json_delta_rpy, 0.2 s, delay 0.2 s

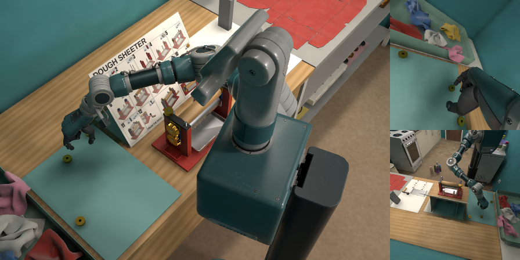R 608 -98 122, -1 0 -100, 70 71 0, 29, tips 14 17 124, 15 77 125, 6 43 74, -10 40 66, -21 39 59. Base. Camera -39 460 1220, 25 -55 -80, -91 -41 0

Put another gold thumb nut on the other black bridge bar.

{"arm": {"position": {"x": 21.8, "y": 4.9, "z": -18.6}, "rotation": {"roll": -0.3, "pitch": 0.3, "yaw": -3.7}}}
